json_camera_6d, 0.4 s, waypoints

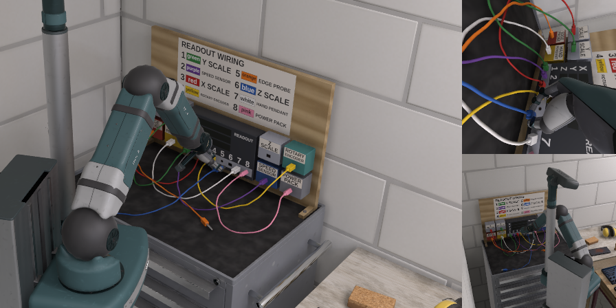R -44 33 2101, 55 61 57, -33 -46 82, 2, tips 14 28 125, 26 49 120, 5 40 64. Base. Camera 1118, 6 -87 -48
{"arm": {"position": [-0.044, 0.033, 2.101], "rotation": [-0.763, 0.645, 0.053, -0.334, -0.463, 0.821], "gripper": 0.002, "thumb": [0.014, 0.028, 0.125], "index": [0.026, 0.049, 0.120], "middle": [0.005, 0.040, 0.064]}, "base": [0.000, 0.000, 0.000]}

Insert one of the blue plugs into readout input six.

{"arm": {"position": [-0.043, 0.033, 2.101], "rotation": [-0.768, 0.637, 0.074, -0.324, -0.485, 0.812], "gripper": 0.000, "thumb": [0.020, 0.046, 0.120], "index": [0.020, 0.038, 0.114], "middle": [0.005, 0.040, 0.064]}, "base": [0.000, 0.000, 0.000]}
